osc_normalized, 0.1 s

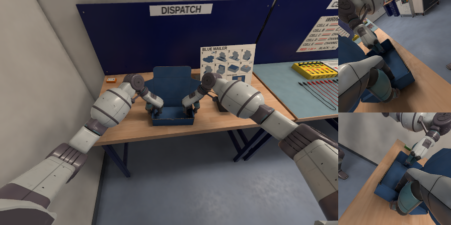R 674 -100 34, 2 -12 -99, -8 99 -12, 2, tips 22 38 153, 25 66 151, 9 56 73. L 654 124 34, 0 12 -99, -8 99 12, 2, tips 21 -38 153, 26 -65 151, 9 -56 73. Base. Camera 103 4 694, 65 3 -76, 5 -100 0

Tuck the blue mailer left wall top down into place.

[0.000, -0.002, 0.026, 0.046, 0.011, 0.002, 0.97, 0.000, 0.000, 0.000, 0.000, 0.000, 0.000, 0.000, 0.000, 0.000, 0.000, 0.001, 0.027, -0.052, 0.000, -0.002, 0.98, 0.000, 0.000, 0.000, 0.000, 0.000, 0.000, 0.000, 0.000, 0.000, 0.000, 0.000, 0.000]
